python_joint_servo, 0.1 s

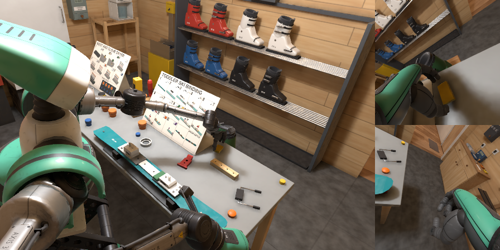R joints 47 121 -49 136 78 -40 44, 381 -397 196, 1 0 -100, 99 -14 1, 7, tips 17 31 106, 18 63 107, 7 44 74, -10 40 66, -21 39 60. L joints 79 17 -84 45 41 -65 73, 709 197 33, 0 1 -100, -83 -55 0, 63, tips 15 -8 125, 24 -86 126, 7 -86 126, -10 -40 66, -22 -39 60. Torso joints 256. Base. Camera 127 -669 817, 35 76 -55, 92 -39 5
right.servo_j([0.826, 2.117, -0.856, 2.365, 1.358, -0.699, 0.773])
right.gripper.move(0.007)
right.move_thumb(0.017, 0.031, 0.106)
right.move_index(0.018, 0.063, 0.107)
right.move_middle(0.007, 0.044, 0.074)
right.move_ring(-0.010, 0.040, 0.066)
right.move_little(-0.021, 0.039, 0.060)
left.servo_j([1.386, 0.296, -1.462, 0.791, 0.718, -1.141, 1.279])
left.gripper.move(0.063)
left.move_thumb(0.015, -0.008, 0.125)
left.move_index(0.024, -0.086, 0.126)
left.move_middle(0.007, -0.086, 0.126)
left.move_ring(-0.010, -0.040, 0.066)
left.move_little(-0.022, -0.039, 0.060)
torso.move(0.256)
base.move(0.000, 0.000, 0.000)

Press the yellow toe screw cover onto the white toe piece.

right.servo_j([0.826, 2.117, -0.856, 2.365, 1.358, -0.698, 0.772])
right.move_thumb(0.017, 0.032, 0.107)
right.move_index(0.017, 0.062, 0.107)
right.move_middle(0.007, 0.043, 0.074)
left.servo_j([1.387, 0.283, -1.461, 0.776, 0.717, -1.140, 1.279])
left.move_ring(-0.010, -0.040, 0.065)
left.move_little(-0.021, -0.039, 0.059)
